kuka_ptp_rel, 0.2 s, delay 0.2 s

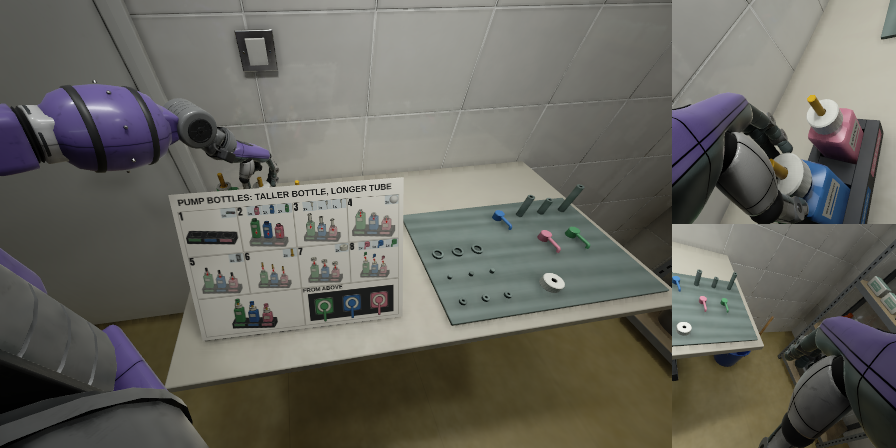R joints 95 84 -39 109 -96 89 -157, 438 -400 408, 0 0 -100, 100 0 0, 96, tips 15 -12 123, 21 106 124, 4 106 125, -13 107 122. L joints 111 94 -105 96 84 -38 6, 439 510 155, -1 0 -100, -100 -3 1, 47, tips 15 -16 125, 23 -77 126, 6 -77 125, -10 -40 65. Torso joints 468. Base. Head 37 46. Camera 133 49 558, 56 42 -71, 60 -80 0

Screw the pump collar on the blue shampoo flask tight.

L: PTP_REL {A1 -1.14, A2 -2.79, A3 0.92, A4 3.40, A5 -11.99, A6 -11.99, A7 26.66}
L: GRIP(47.2)
